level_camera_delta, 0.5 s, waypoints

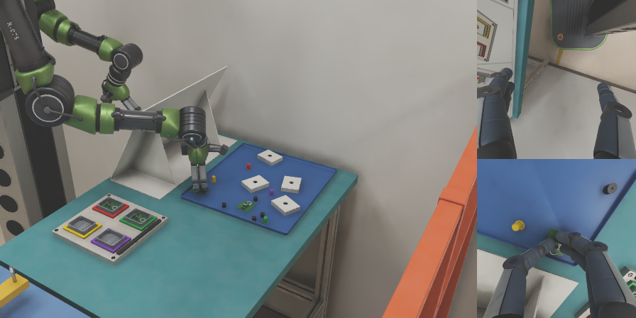R -101 808 1235, 6 100 -3, -1 -3 -100, 4, tips 0 -11 145, 12 8 146, -12 11 147. L -377 751 1517, 11 99 -4, -93 12 35, 126, tips 0 75 145, 12 -74 147, -12 -74 147. Base. Camera 1695, 0 50 86, 100 -1 0

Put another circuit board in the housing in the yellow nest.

R444454386500452500496t500503499i500500500m500496499 L500500500500500500500 B500500500
